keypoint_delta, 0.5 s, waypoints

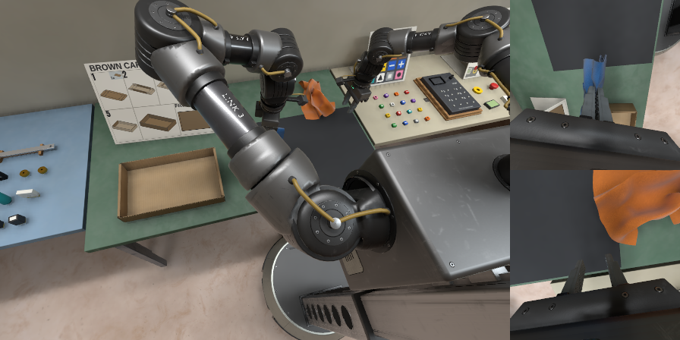R 429 746 729, 0 100 0, -29 0 96, 38. L 67 613 491, -2 99 11, -9 10 -99, 3. Base. Camera 1606, 4 88 48, 100 -4 0

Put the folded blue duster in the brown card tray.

R500500500 L465507483495500497514503480 B500500500
